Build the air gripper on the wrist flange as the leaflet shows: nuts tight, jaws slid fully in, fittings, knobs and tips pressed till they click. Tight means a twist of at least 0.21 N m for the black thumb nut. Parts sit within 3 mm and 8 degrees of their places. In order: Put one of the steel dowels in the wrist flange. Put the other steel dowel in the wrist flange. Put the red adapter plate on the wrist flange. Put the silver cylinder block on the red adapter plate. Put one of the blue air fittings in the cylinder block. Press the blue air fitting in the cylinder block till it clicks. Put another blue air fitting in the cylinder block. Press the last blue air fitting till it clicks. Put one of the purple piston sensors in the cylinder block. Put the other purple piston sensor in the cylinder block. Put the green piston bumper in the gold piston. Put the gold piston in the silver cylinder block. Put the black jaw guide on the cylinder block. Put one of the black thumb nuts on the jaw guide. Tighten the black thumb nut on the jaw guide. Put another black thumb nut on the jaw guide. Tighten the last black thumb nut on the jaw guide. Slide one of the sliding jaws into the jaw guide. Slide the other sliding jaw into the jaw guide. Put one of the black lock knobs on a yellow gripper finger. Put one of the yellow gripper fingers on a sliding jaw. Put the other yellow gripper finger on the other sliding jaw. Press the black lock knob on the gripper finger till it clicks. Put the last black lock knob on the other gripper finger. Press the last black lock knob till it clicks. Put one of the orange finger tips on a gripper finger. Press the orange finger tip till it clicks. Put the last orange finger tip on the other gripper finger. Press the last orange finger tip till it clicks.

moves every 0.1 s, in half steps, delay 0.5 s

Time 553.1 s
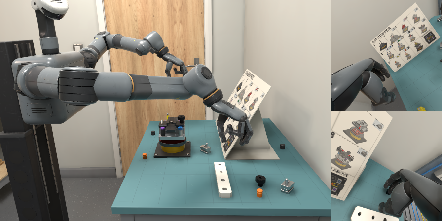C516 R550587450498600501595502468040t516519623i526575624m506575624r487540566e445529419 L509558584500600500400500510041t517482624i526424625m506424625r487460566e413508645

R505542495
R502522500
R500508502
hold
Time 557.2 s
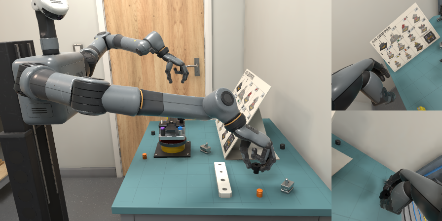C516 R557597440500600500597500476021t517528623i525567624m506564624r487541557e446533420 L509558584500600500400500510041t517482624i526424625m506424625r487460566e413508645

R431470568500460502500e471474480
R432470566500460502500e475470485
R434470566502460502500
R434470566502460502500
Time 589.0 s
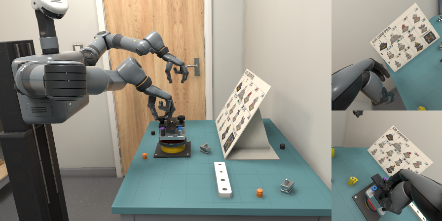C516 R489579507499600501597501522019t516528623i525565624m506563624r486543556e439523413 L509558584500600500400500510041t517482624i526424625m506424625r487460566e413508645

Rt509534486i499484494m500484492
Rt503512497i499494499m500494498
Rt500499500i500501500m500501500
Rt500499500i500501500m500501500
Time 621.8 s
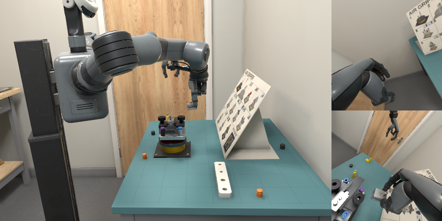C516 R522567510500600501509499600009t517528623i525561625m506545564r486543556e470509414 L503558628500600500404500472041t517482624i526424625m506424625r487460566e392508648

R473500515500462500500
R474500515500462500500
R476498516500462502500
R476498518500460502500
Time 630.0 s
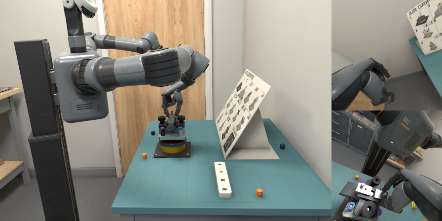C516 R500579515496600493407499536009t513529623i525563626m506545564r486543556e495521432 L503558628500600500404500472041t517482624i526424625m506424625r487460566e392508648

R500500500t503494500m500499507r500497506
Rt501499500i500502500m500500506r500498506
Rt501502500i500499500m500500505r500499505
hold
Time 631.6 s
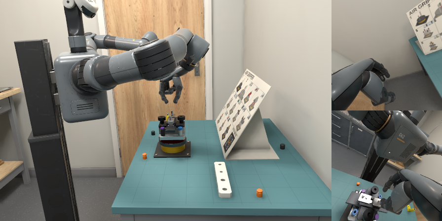C516 R499561506497600493407499536005t517531622i525561623m506544573r487540565e488514425 L503558628500600500404500472041t517482624i526424625m506424625r487460566e392508648

R496514458
R498518479
hold
hold
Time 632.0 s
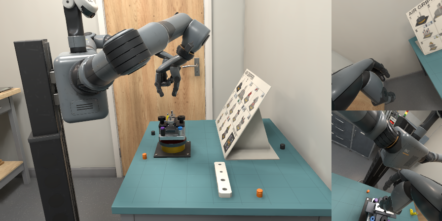C516 R497550487497600493407499536015t517525624i525568625m506544575r487540567e471508415 L503558628500600500404500472041t517482624i526424625m506424625r487460566e392508648

R500500500500498500500
hold
hold
hold
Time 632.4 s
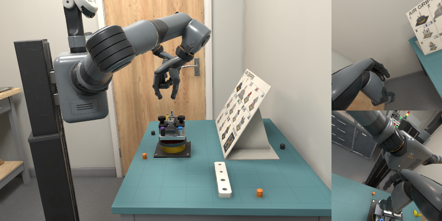C516 R497553481496600493407499536015t517524624i525568625m506544575r487540567e467507413 L503558628500600500404500472041t517482624i526424625m506424625r487460566e392508648

R502502498498504500500
R509504498496510497500
R515508497495518495500
R524512495491526494500
R532518492489536492500
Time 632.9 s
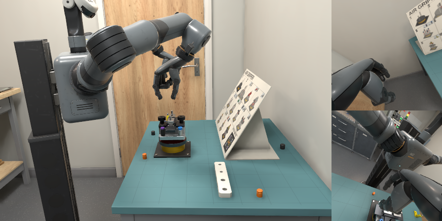C516 R497553481496600493406499535015t517524624i525568625m506544575r487540567e467507413 L503558628500600500404500472041t517482624i526424625m506424625r487460566e392508648

R543522490488546489500
R550524484484556487500
R558528477485564485500
R567530471483572482500
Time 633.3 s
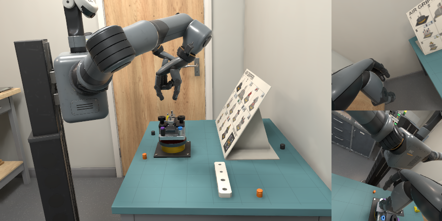C516 R499554481498599490410502544015t517524624i525569625m506544575r487540567e466507413 L503558628500600500404500472041t517482624i526424625m506424625r487460566e392508648

R575532462483578482500
R581534453486584481500
R587532442486588477500
R591530433489592473500
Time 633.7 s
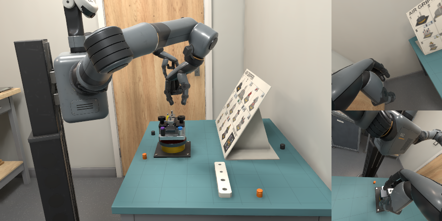C516 R509559477500598479432515572015t517524624i525569625m506544575r487540567e464507412 L503558628500600500404500472041t517482624i526424625m506424625r487460566e392508648

R593526421492592470500
R593520411497592467500
R591510402499590463500
R588504397504586460500
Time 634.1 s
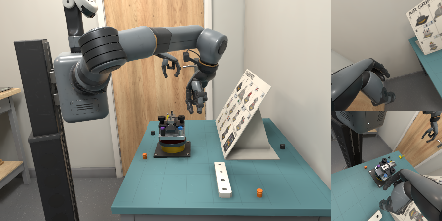C516 R525566468496595468486531594015t517524624i525569625m506544575r487540567e461507411 L503558628500600500404500472041t517482624i526424625m506424625r487460566e392508648

R582494394509578457500
R572486394511570455500
R562478396513562454500
R550472404517552455500
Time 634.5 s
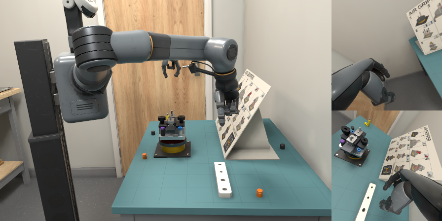C516 R545571451493594467554531578015t517524624i525569625m506544575r487540567e456505410 L503558628500600500404500472041t517482624i526424625m506424625r487460566e392508648

R539468416519540457500
R527468428520530461500
R516472442523522468500
R505476454524514474500e481486504
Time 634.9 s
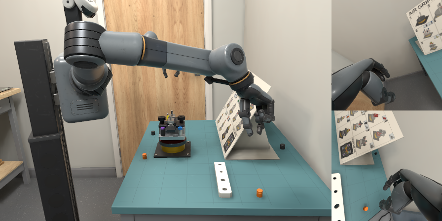C516 R562570429505597475593505537015t517524624i525569625m506544575r487540567e451502410 L503558628500600500404500472041t517482624i526424625m506424625r487460566e392508648

R493484464524508480500e482484507
R482494466517496487500e485486505
R472508456497480495500
R460526447481468502500
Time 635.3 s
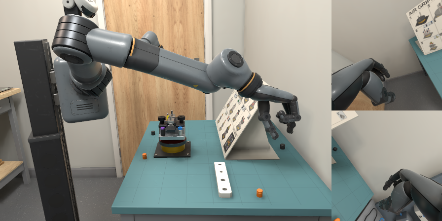C516 R570564412526595485596475509015t517524624i525569625m506544575r487540567e447499411 L503558628500600500404500472041t517482624i526424625m506424625r487460566e392508648

R448538445476464507500e489506496
R437548451479464514500e489508494
R429552457482468521500e491506496
R426552461485472524500e492504498
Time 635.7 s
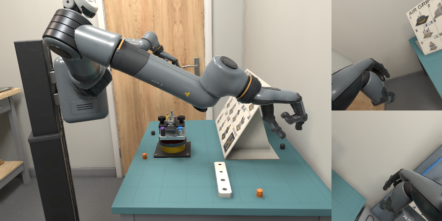C516 R568562405536593497593464504015t517524624i525569625m506544575r487540567e443497412 L503558628500600500404500472041t517482624i526424625m506424625r487460566e392508648

R427548465487476524500e494504499
R431542468491480523500e494502499
R438536473494484521500e496500499
R449528478494488517500e498500500
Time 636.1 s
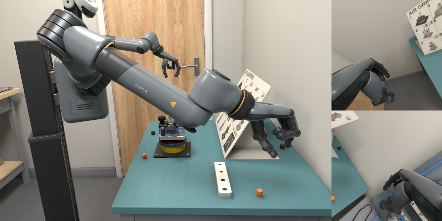C516 R555570394531595491591474533015t517524624i525569625m506544575r487540567e441497411 L503558628500600500404500472041t517482624i526424625m506424625r487460566e392508648

R462520484497492514500e498502500
R477512491498494508500
R489506496499498504500
hold
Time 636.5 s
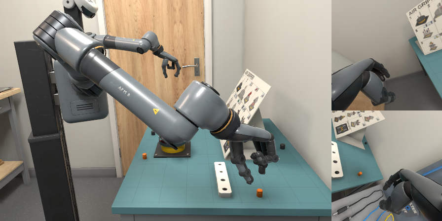C516 R539580386516598488586492550015t517524624i525569625m506544575r487540567e439498411 L503558628500600500404500472041t517482624i526424625m506424625r487460566e392508648

hold
hold
B501500506
B505500520
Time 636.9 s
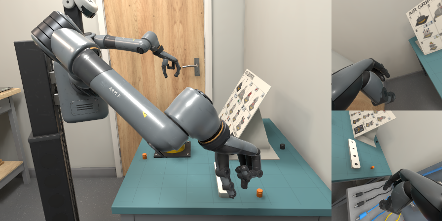C516 R531584383509599486583500555015t517524624i525569625m506544575r487540567e439498411 L503558628500600500404500472041t517482624i526424625m506424625r487460566e392508648

R504500503 L500500502 B509500538
B513501554
R507500507 L501504506 B515501564
B517501568
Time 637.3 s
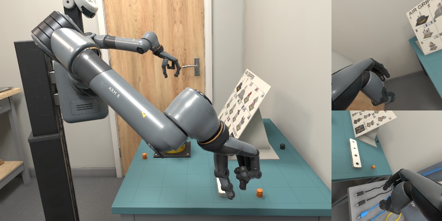C516 R532584383509599486584500555015t517524624i525569625m506544575r487540567e439498411 L503558628500600500404500471041t517482624i526424625m506424625r487460566e392508648

B516501566
B514501559
B512501548
R496498497 B509500533
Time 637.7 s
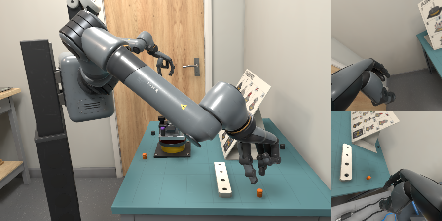C516 R555584406511599488575500566015t517524624i525569625m506544575r487540567e459498419 L491558643500600500409500458041t517482624i526424625m506424625r487460566e378508647

L500498498 B504500515
R497500493 L503498496
hold
hold
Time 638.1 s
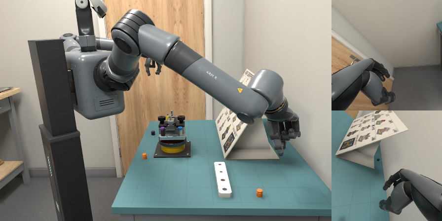C516 R579584438513599490562500579015t517524624i525569625m506544575r487540567e483498434 L474558660500600500418500443041t517482624i526424625m506424625r487460566e362508643

hold
hold
hold
hold
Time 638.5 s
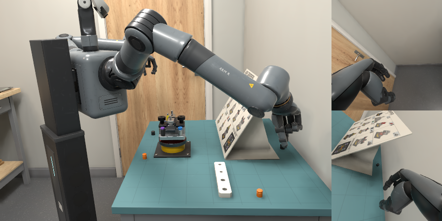C516 R582584442513599490560500580015t517524624i525569625m506544575r487540567e486498436 L471558662500600500420500440041t517482624i526424625m506424625r487460566e360508643

hold
R512512511500490500500t500498500i500502500
R526524524500478500500
R534532531500470500500i500501500
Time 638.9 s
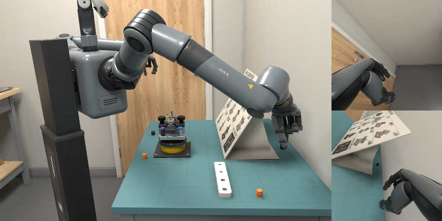C516 R582584442513599490560500580015t517524624i525569625m506544575r487540567e486498436 L472558662500600500420500441041t517482624i526424625m506424625r487460566e360508643

R535534529500466502500
R531530529500464502500
R527528528500462500500
R525526529498462500500
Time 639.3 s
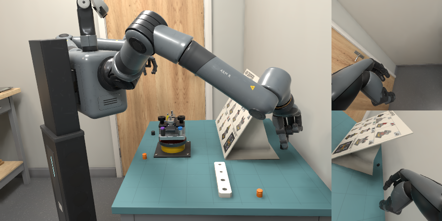C516 R584586444514599491553500584017t517523624i526570625m506544575r487540567e490501436 L471558662500600500420500441041t517482624i526424625m506424625r487460566e360508643

R524526531498462500500
R525526536500464500500
R526528542500464500500
R528528555500472500500
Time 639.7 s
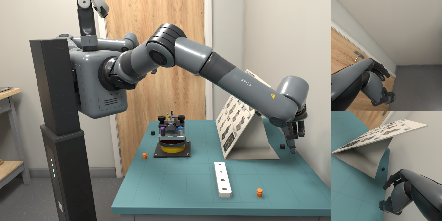C516 R591593450514599496529500596018t517523624i526570625m506544575r487540567e501510439 L472558662500600500420500440041t517482624i526424625m506424625r487460566e360508643

R525526566498480500500
R518520575
R511512578500498500500
R506508581
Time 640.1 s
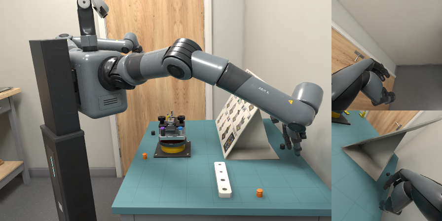C516 R596599458515599500502500600018t517523624i526570625m506544575r487540567e512521445 L472558662500600500420500440041t517482624i526424625m506424625r487460566e360508643

R506506581
R507504577
R507502569
R505500556
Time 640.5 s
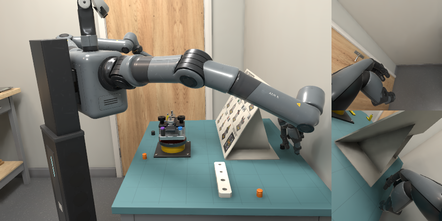C516 R601604473515599501492500600018t517523624i526570625m506544575r487540567e518526450 L472558662500600500420500440041t517482624i526424625m506424625r487460566e360508643

R502500539
R502500521502500500500
R501500506
hold
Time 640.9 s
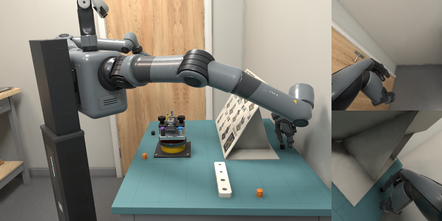C516 R602605490515599501492500600018t517523624i526570625m506544575r487540567e520526453 L472558662500600500420500440041t517482624i526424625m506424625r487460566e360508643

hold
hold
hold
R498500498
